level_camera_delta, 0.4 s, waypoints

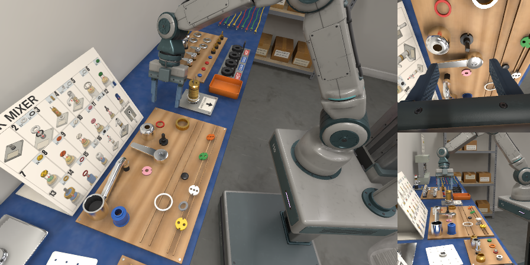R -67 489 561, -8 94 -33, 97 0 -25, 69. Camera 641, 6 75 66, 100 -9 0

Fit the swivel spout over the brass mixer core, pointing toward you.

R434501371516495496500
